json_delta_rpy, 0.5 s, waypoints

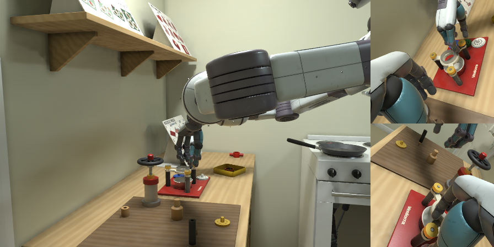R 755 -198 112, -2 -2 -100, 1 100 -2, 33, tips 21 21 153, 22 95 155, 8 54 92. L 677 48 189, 0 0 -100, -80 60 0, 49, tips 21 -23 153, 30 -93 155, 6 -93 154. Base. Camera 281 1089 457, 37 -92 -12, -93 -37 -1

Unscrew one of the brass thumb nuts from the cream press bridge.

{"right": {"position": {"x": -0.4, "y": 0.3, "z": 0.6}, "rotation": {"roll": 0.6, "pitch": -0.6, "yaw": -34.3}, "grip": 0.29, "thumb": {"thumb_x": 0.1, "thumb_y": 0.1, "thumb_z": 0.0}, "index": {"index_x": -0.5, "index_y": 0.3, "index_z": 0.0}, "middle": {"middle_x": -0.1, "middle_y": 0.4, "middle_z": -0.2}}, "left": {"position": {"x": -0.1, "y": -0.2, "z": -0.2}, "thumb": {"thumb_x": 0.1, "thumb_y": -0.4, "thumb_z": 0.0}, "index": {"index_x": -0.1, "index_y": 0.8, "index_z": 0.0}, "middle": {"middle_x": 0.0, "middle_y": 0.8, "middle_z": -0.1}}, "base": {"forward": -0.1, "left": -0.1, "turn_left": 0.0}}
